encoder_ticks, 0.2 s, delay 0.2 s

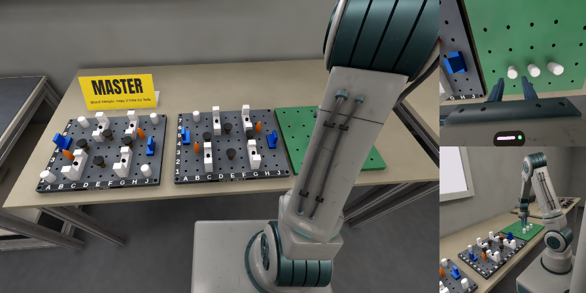R joints 2 19 -33 118 15 46 -46, 426 -207 104, 1 0 -100, 5 -100 0, 37. Torso joints 496. Base. Head -1 54. Camera -4 149 647, 58 -1 -81, -1 -100 0
2066,2269,1673,3394,2218,2570,1521,37,496,0,0,2048,2038,2668

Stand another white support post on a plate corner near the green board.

2083,2301,1692,3408,2246,2528,1499,37,495,0,0,2048,2037,2667
